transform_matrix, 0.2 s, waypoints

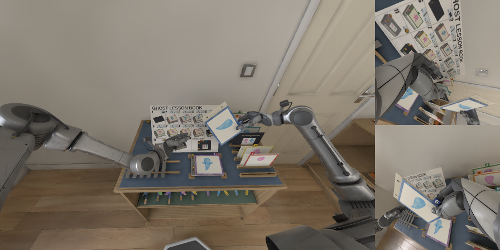R 524 -348 1069, -8 87 -48, 97 -5 -24, 0, tips 17 43 134, 24 59 136, 7 58 135, -11 55 131. L 549 -100 1024, 15 -98 15, -79 -2 61, 37, tips 14 -24 134, 26 -77 135, 7 -77 135, -11 -43 71. Base. Head -12 41. Camera 138 -19 1477, 73 -15 -67, -20 -98 0
right matrix: 0.238 0.968 -0.075 0.524 0.487 -0.052 0.872 -0.348 0.840 -0.244 -0.484 1.069; gripper: 0.000; thumb: 0.017 0.043 0.134; index: 0.024 0.059 0.136; middle: 0.007 0.058 0.135; ring: -0.011 0.055 0.131
left matrix: 0.598 -0.788 0.146 0.549 0.210 -0.021 -0.977 -0.100 0.774 0.615 0.153 1.024; gripper: 0.037; thumb: 0.014 -0.024 0.134; index: 0.026 -0.077 0.135; middle: 0.007 -0.077 0.135; ring: -0.011 -0.043 0.071
base: 0.000 0.000 0.000
head: -0.205 0.724

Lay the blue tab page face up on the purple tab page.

right matrix: 0.254 0.963 -0.087 0.543 0.424 -0.030 0.905 -0.323 0.869 -0.267 -0.416 1.059; thumb: 0.016 0.067 0.124; index: 0.022 0.043 0.129; middle: 0.006 0.055 0.133; ring: -0.011 0.051 0.129
left matrix: 0.460 -0.888 -0.001 0.554 0.018 0.011 -1.000 -0.109 0.888 0.460 0.021 1.030; thumb: 0.015 -0.024 0.134
base: 0.001 -0.001 0.001
